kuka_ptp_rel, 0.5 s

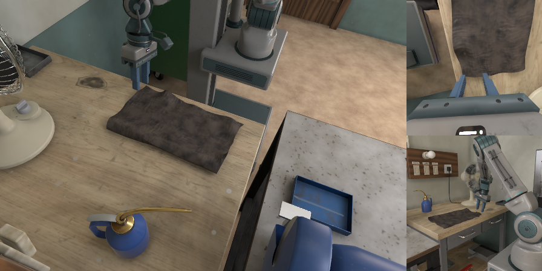R joints 87 33 -48 103 -135 -52 26, -196 -468 44, 3 -23 -97, -4 -97 23, 39. Torso joints 330. Camera 162 -979 590, -16 59 -79, 93 36 8

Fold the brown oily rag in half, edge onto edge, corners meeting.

PTP_REL {A1 -0.50, A2 2.14, A3 0.07, A4 0.84, A5 0.03, A6 1.89, A7 -0.28}
